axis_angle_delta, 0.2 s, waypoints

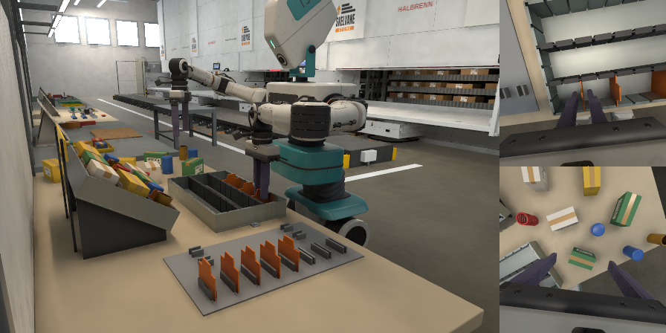R 413 -367 1037, 0 0 -100, -50 -87 0, 128. L 277 115 896, 1 0 -100, 12 -99 0, 24. Base. Camera 747 1058 1259, -40 -88 -25, -91 41 1

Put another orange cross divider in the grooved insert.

right position: 0.0 0.0 0.0
left position: 0.0 0.1 1.7; rotation: -0.19 -0.98 -0.06 0.1
base: 0.0 0.0 0.0
